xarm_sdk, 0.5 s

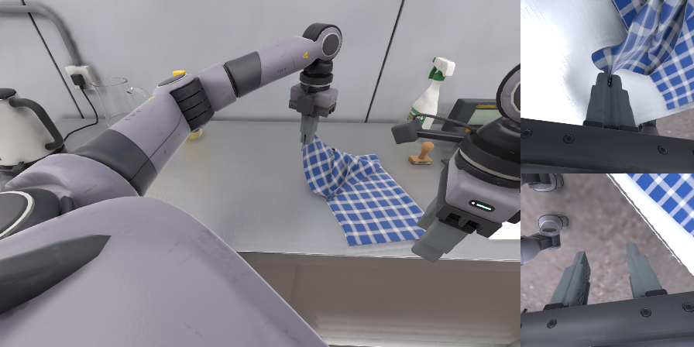R 424 43 159, 1 5 -100, 98 20 2, 44. L 544 348 149, 0 -1 -100, 18 -98 0, 3. Head 47 38. Camera 117 63 422, 54 58 -61, 73 -68 0
right.set_servo_cartesian([424.0, 42.5, 158.8, 179.1, -2.6, 101.3])
right.set_gripper_position(398)
left.set_servo_cartesian([544.4, 347.9, 149.0, 179.8, 0.3, 10.5])
left.set_gripper_position(26)
head.move(47.1, 37.8)

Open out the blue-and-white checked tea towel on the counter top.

right.set_servo_cartesian([453.8, 78.2, 120.3, 178.7, -7.1, 80.2])
right.set_gripper_position(362)
left.set_servo_cartesian([544.3, 347.7, 149.1, 179.7, 0.3, 10.5])
left.set_gripper_position(49)
